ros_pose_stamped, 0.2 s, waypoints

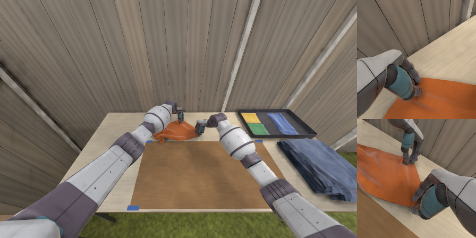R 753 -161 826, -11 19 -98, 97 24 -7, 9, tips 21 43 153, 30 73 155, 6 73 154. L 905 -27 826, -10 -18 -98, -98 21 6, 10, tips 21 -43 153, 30 -73 155, 6 -73 154. Base. Head 0 42. Camera 119 -3 1550, 74 0 -67, 0 -100 0
right_pose: {position: {x: 0.7527, y: -0.1610, z: 0.8258}, orientation: {x: -0.614, y: -0.781, z: -0.039, w: 0.103}}
right_gripper: {position: 0.0094}
right_thumb: {thumb_x: 0.0214, thumb_y: 0.0431, thumb_z: 0.1529}
right_index: {index_x: 0.0296, index_y: 0.0730, index_z: 0.1548}
right_middle: {middle_x: 0.0063, middle_y: 0.0726, middle_z: 0.1543}
left_pose: {position: {x: 0.9047, y: -0.0275, z: 0.8259}, orientation: {x: 0.629, y: -0.770, z: 0.038, w: 0.098}}
left_gripper: {position: 0.0096}
left_thumb: {thumb_x: 0.0212, thumb_y: -0.0429, thumb_z: 0.1530}
left_index: {index_x: 0.0299, index_y: -0.0727, index_z: 0.1548}
left_middle: {middle_x: 0.0060, middle_y: -0.0731, middle_z: 0.1544}
base: {forward: 0.0000, left: 0.0000, turn_left: 0.000}
head: {pan: -0.001, tilt: 0.732}

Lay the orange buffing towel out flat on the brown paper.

right_pose: {position: {x: 0.7532, y: -0.1597, z: 0.8249}, orientation: {x: -0.615, y: -0.781, z: -0.038, w: 0.103}}
right_gripper: {position: 0.0100}
right_thumb: {thumb_x: 0.0215, thumb_y: 0.0432, thumb_z: 0.1529}
right_index: {index_x: 0.0295, index_y: 0.0732, index_z: 0.1548}
right_middle: {middle_x: 0.0057, middle_y: 0.0736, middle_z: 0.1546}
left_pose: {position: {x: 0.9048, y: -0.0264, z: 0.8241}, orientation: {x: 0.629, y: -0.770, z: 0.039, w: 0.101}}
left_gripper: {position: 0.0111}
left_thumb: {thumb_x: 0.0212, thumb_y: -0.0427, thumb_z: 0.1531}
left_index: {index_x: 0.0298, index_y: -0.0729, index_z: 0.1548}
left_middle: {middle_x: 0.0060, middle_y: -0.0756, middle_z: 0.1557}
base: {forward: 0.0001, left: -0.0001, turn_left: 0.000}
head: {pan: -0.001, tilt: 0.731}
